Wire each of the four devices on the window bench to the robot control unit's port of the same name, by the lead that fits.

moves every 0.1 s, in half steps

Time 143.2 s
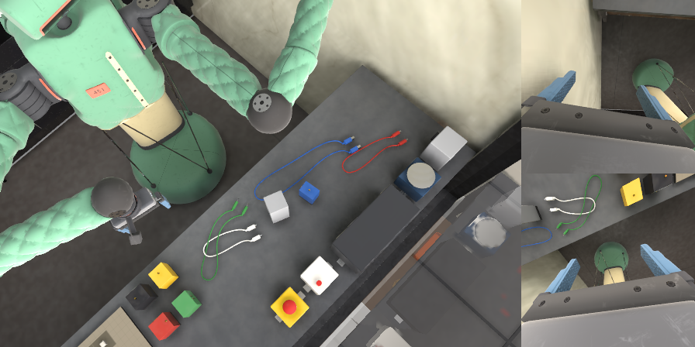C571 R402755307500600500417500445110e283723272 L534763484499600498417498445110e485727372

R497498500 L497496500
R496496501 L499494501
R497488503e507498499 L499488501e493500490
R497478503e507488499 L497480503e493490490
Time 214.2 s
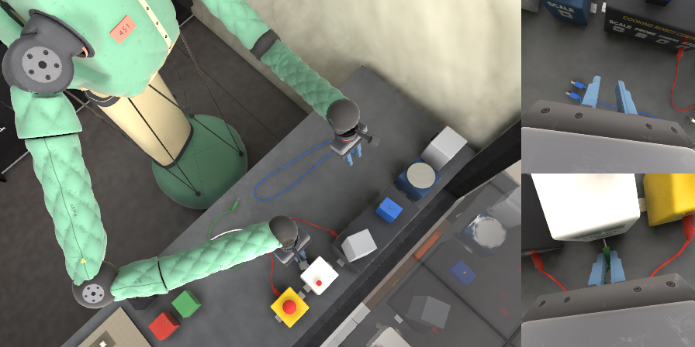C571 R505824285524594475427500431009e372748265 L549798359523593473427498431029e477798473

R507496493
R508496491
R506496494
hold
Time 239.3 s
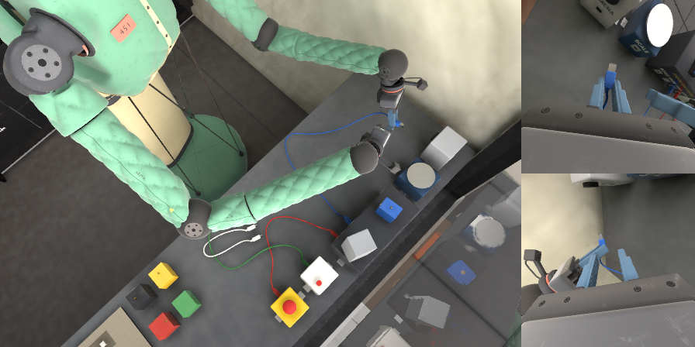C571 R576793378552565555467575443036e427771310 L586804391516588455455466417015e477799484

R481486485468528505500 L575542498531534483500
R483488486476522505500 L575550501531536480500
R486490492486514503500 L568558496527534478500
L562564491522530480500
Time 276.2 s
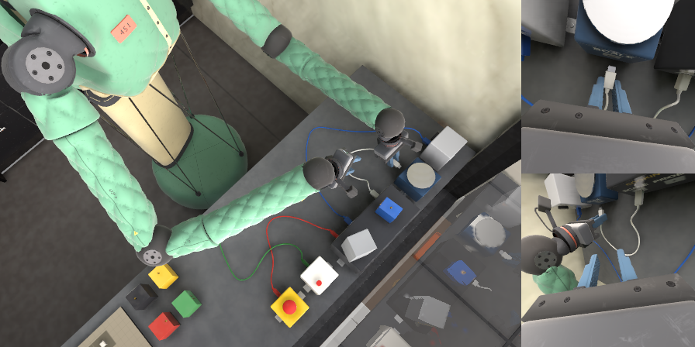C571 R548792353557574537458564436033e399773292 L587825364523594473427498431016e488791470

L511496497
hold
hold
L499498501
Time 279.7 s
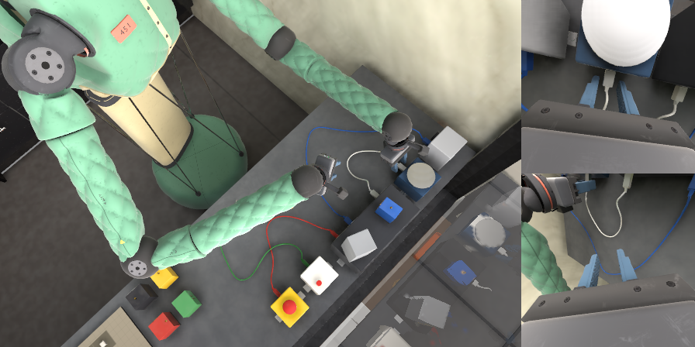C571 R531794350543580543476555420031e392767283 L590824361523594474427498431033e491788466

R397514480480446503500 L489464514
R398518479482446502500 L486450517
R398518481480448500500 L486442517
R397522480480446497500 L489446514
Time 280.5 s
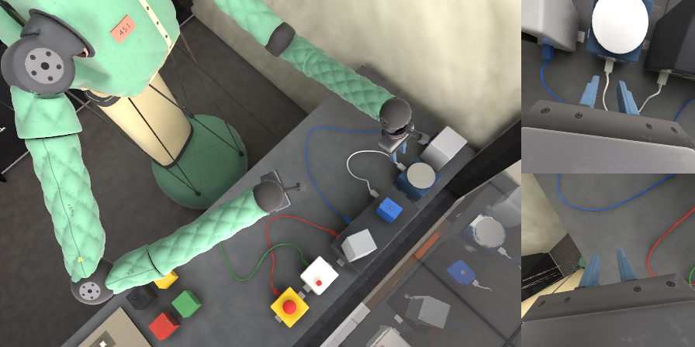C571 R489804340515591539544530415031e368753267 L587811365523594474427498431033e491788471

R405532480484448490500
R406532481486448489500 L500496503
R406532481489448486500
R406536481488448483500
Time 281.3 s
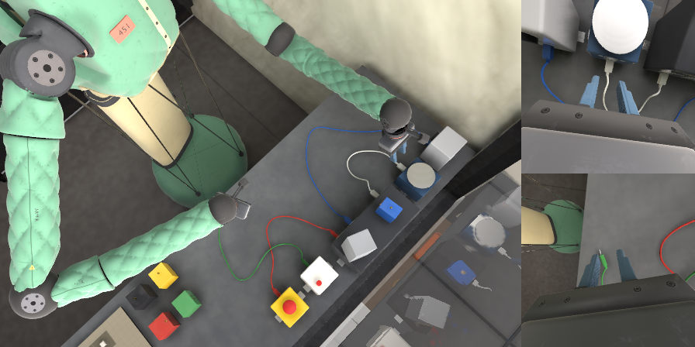C571 R453820332510594533593503464031e339738259 L587811365523594474427498431033e491788470

R455520492497474492500
R476508496499486496500
R492502500
hold
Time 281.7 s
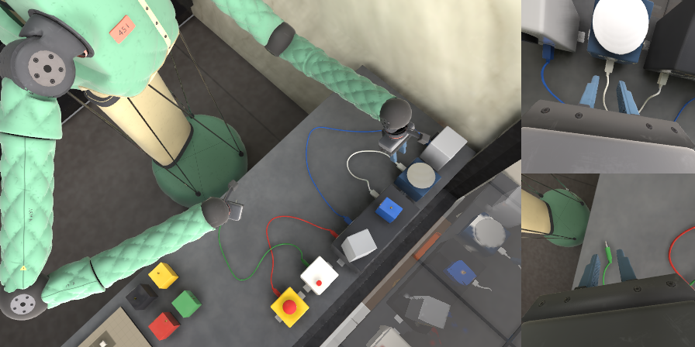C571 R449822331510594533596500472031e335735259 L587811365523594474427498431033e491788470

hold
R496512501
R492528500500498500500
R493536501
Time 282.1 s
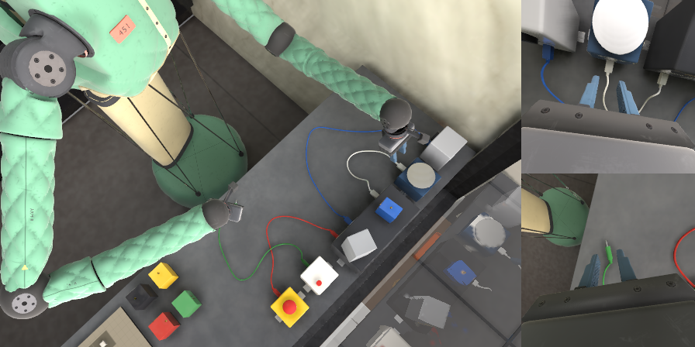C571 R448826330509594533596501473031e334736259 L587811365523594474427498431033e491788470

R499534501
R499532501
R499526501
R499516501
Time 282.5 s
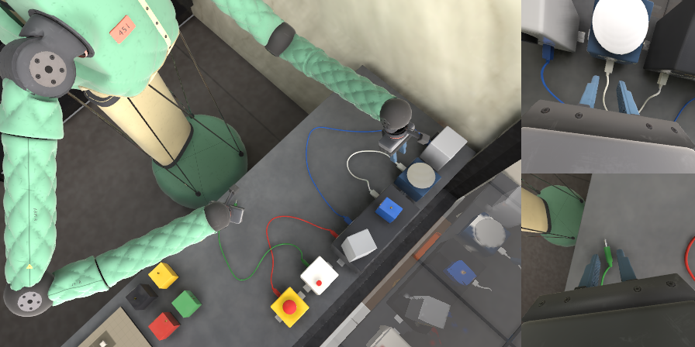C571 R448833330509594533596500473031e335739261 L587811365523594474427498431033e491788470

hold
hold
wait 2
R500496503500500500469
hold
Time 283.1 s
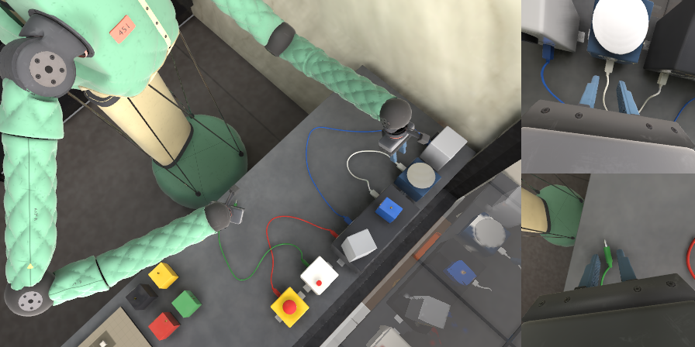C571 R448833330509594533596500473027e335739261 L587811365523594474427498431033e491788470

hold
hold
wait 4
R499494501
R499472501
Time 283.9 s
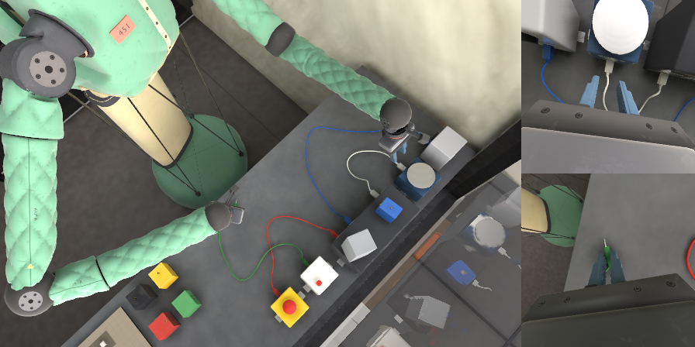C571 R448833330509594534596500473009e335739261 L587811365523594474427498431033e491788470

R506444500499504499500
R530426490499520499500
R556424480500536500500
R575432472501548501500
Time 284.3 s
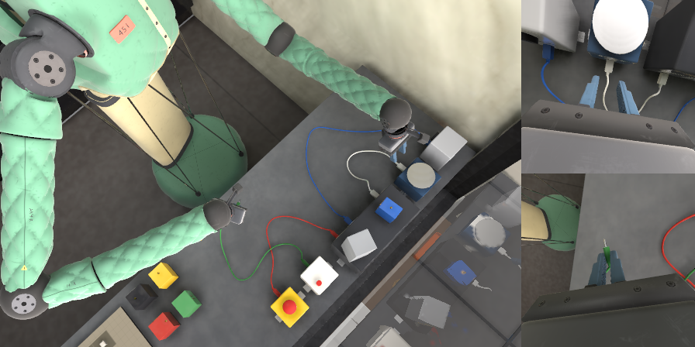C571 R454820327514594532592500460009e336735259 L587811365523594474427498431033e491788470

R582444471500552500500
R587450471499554499500
R586456475500554500500
R587462482500556500500e564530509
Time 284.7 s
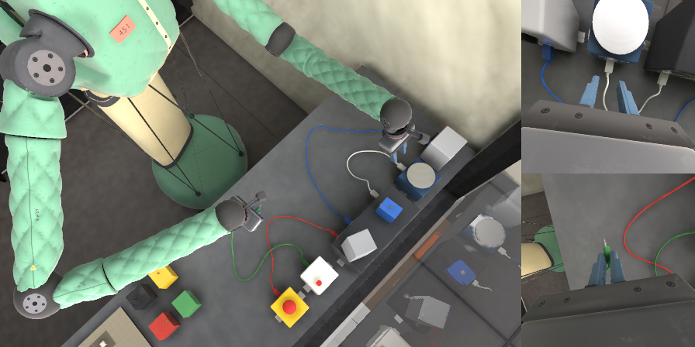C571 R471810321524594525570501429009e343739259 L587811365523594474427498431033e491788470

R590470488499554499500
R592482498499554499500
R596488505499554499500
R598494512500556500500
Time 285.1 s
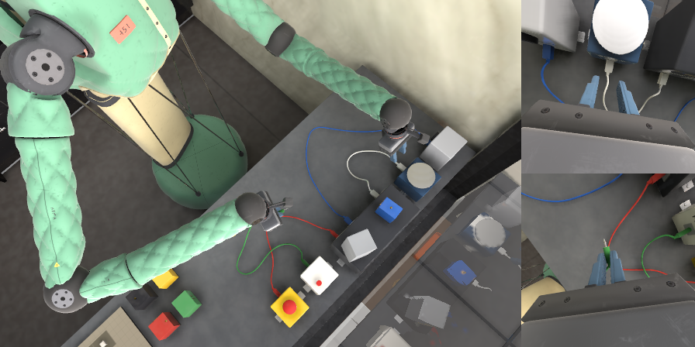C571 R491806319532594514538501407009e357747263 L587811365523594474427498431033e491788470

R598498517500556500500
R598504520497556500500
R598504523497554500500
R595508526499554499500
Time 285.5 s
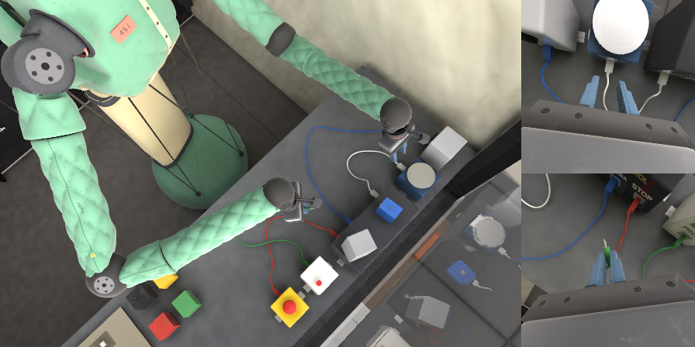C571 R512807323534594500499501400009e377759273 L587811365523594474427498431033e491788470

R594510530499554499500
R591514536499556499500
R587516540497556500500
R581524543497554500500e606536584
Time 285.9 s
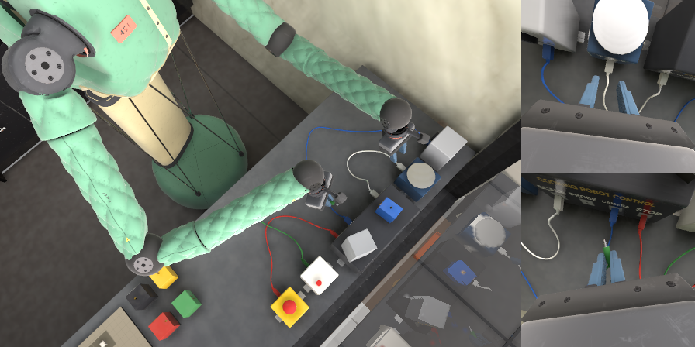C571 R531810329531594487460501408009e397770287 L587811365523594474427498431033e491788470

R580532542499552499500e603530587
R574544533500548500500
R568550522500540500500
R552546504499526499500
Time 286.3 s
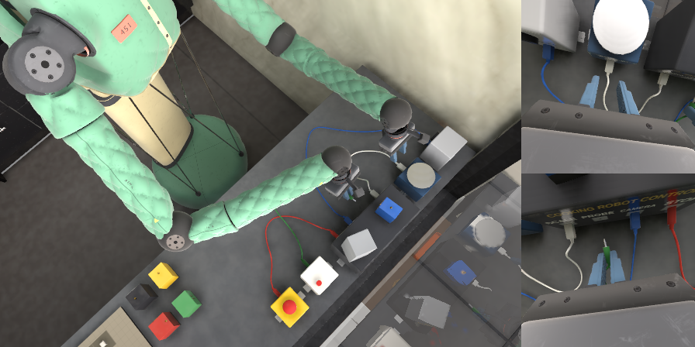C571 R547819335525594477432500427009e414775304 L587811365523594474427498431033e491788470

R534538491499512499500
R513522487
hold
hold
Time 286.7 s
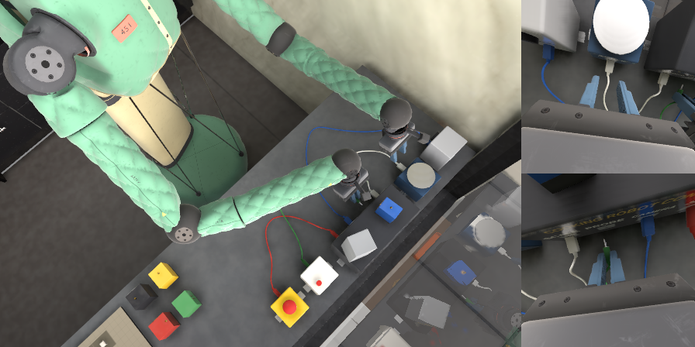C571 R552824333524594475428500431009e418776307 L587811365523594474427498431033e491788471

hold
hold
hold
hold
R500496500
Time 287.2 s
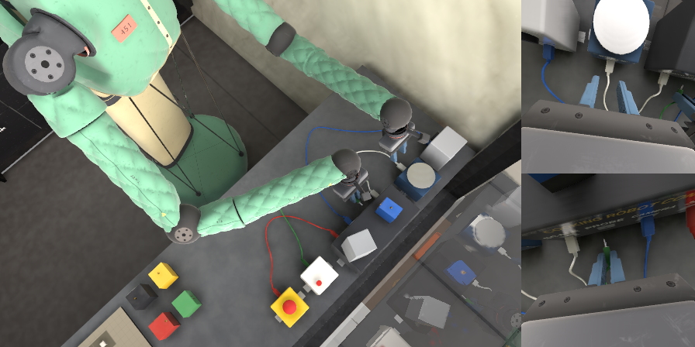C571 R552824333524594475428500431009e418776307 L587811365523594474427498431033e491788471

hold
hold
hold
R497496492
R497496483499502499500
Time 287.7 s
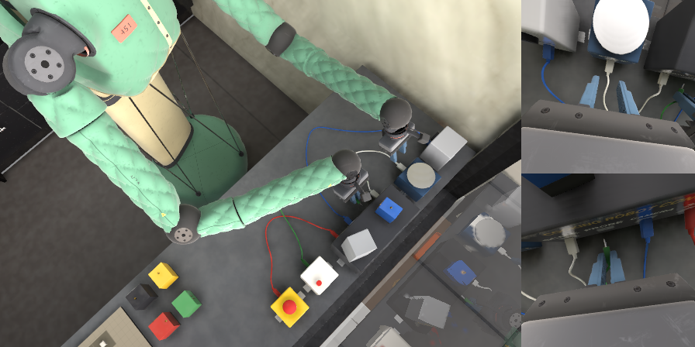C571 R552824332524594475428500431009e418776307 L587811365523594474427498431033e491788470

R501496482
R504498487
R503496494
hold
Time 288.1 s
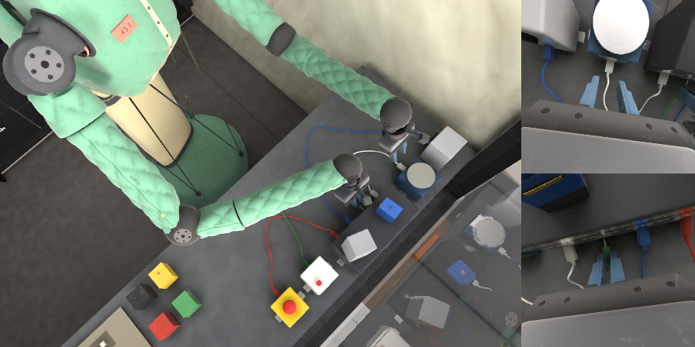C571 R552824329524594475427500431009e418776306 L587811365523594474427498431033e491788470

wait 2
R500498500
R503498497
R507498493
R508496489
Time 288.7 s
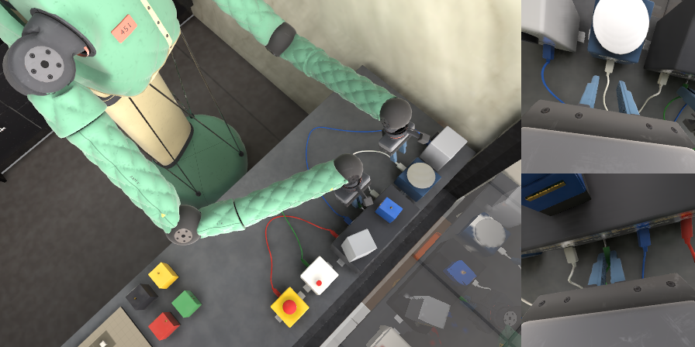C571 R553824329524594475427500431009e418775307 L587811365523594474427498431033e491788470

R506496491
hold
hold
hold
R503496494
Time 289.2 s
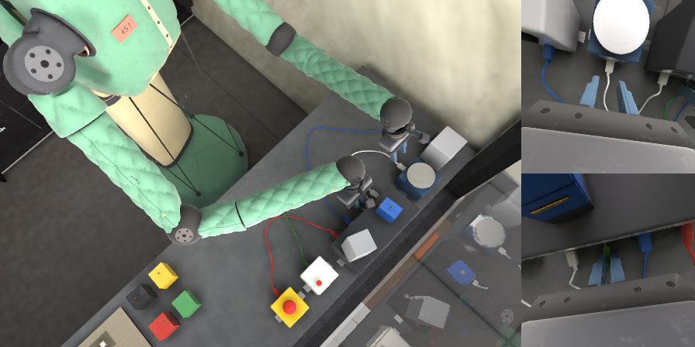C571 R554824328524594475428500431009e419775307 L587811365523594474427498431033e491788471

R507498490
R508496489
R510496490
hold
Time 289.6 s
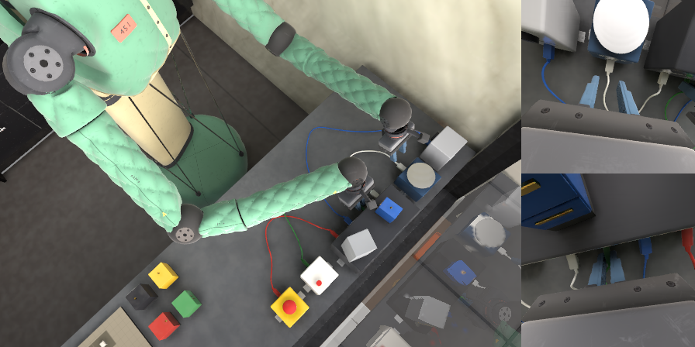C571 R556824327523594475427500431009e420774307 L587811365523594474427498431033e491788470

hold
hold
hold
R499496499
R496496501e508494500
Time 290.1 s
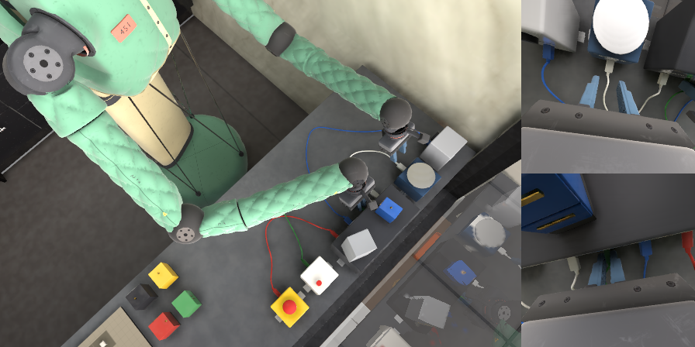C571 R556824326524594475427500431009e420774307 L587811365523594474427498431033e491788470

R494496503
hold
hold
R494496503500500500518
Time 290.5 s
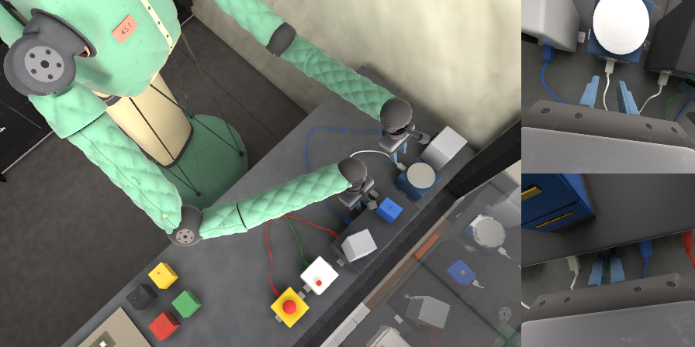C571 R556824326525594475428500431009e419774306 L587811365523594474427498431033e491788471

hold
hold
hold
hold
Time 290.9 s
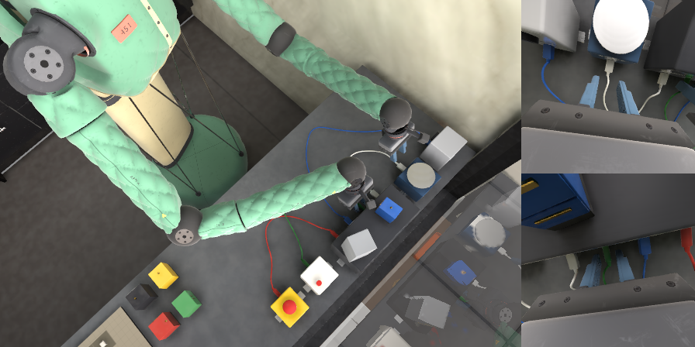C571 R555824327525594475428500431027e419774306 L587811365523594474427498431033e491788471

hold
R499494501
R493474507
R485448516
R472428531500498500500
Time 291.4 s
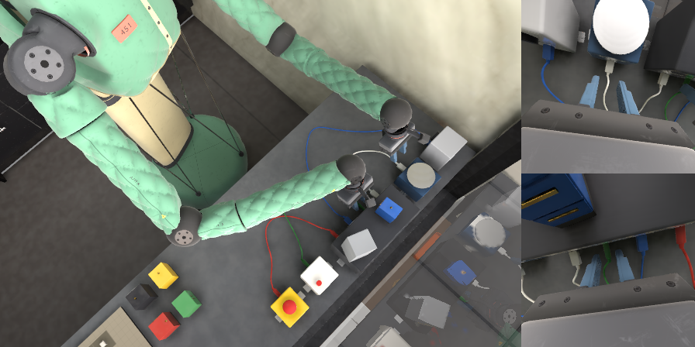C571 R554819328525594475427500431027e419773305 L587811365523594474427498431033e491788471

R461420546
R453418560501496501500e501494493
R453422563501494501500e506492494
R476418541499492501500
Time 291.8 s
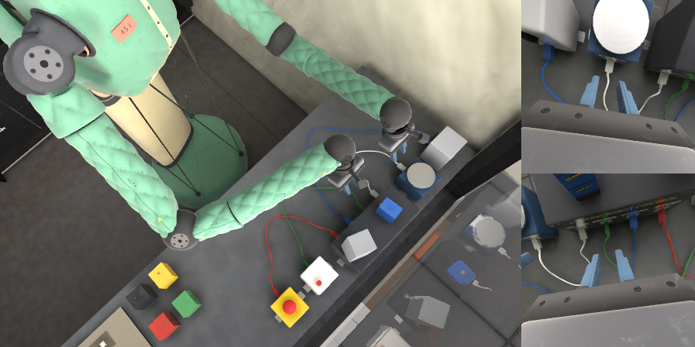C571 R545803339525594476430501429027e417773302 L587811365523594474427498431033e491788471

R507414513499490501500
R542424477501490501500
R563442450501492501500
R574452433500492500500e555446492
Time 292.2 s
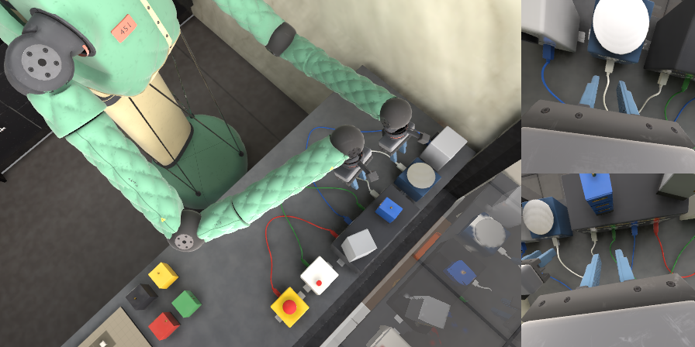C571 R552789335526594478434500425027e424766301 L587811365523594474427498431033e491788470

R576458428500492500500
R570466431500494500500
R564472437500496500500
R550478449499496499500
